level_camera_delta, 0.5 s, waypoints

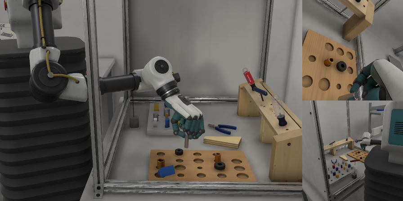R 104 441 945, -6 99 -13, 88 -1 -47, 2, tips 18 33 106, 19 55 109, 7 45 63, -10 43 56, -22 42 51. Base. Camera 1315, 0 32 95, 100 1 0

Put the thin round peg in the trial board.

R484498601499432497498t500502498i501494496m500500500r500500500l500500500 B500500500
